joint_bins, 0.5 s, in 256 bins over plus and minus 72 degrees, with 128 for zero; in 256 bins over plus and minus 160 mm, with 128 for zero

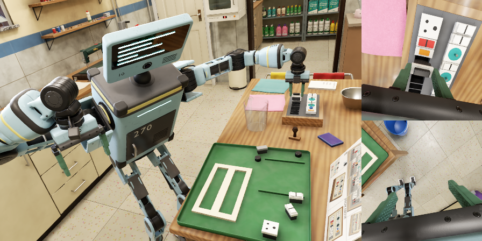R joints 164 68 -96 111 -60 115 -130, 380 -359 337, 0 0 -100, 0 -100 0, 110. L joints 130 91 -97 67 89 -93 -88, 365 738 103, 0 0 -100, 90 44 0, 44. Torso joints 366. Base. Camera 1068 -480 757, -73 49 -48, 62 77 -16

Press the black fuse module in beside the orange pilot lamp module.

128 128 128 128 128 128 128 255 127 128 128 126 128 129 128 78 128 128 128 128
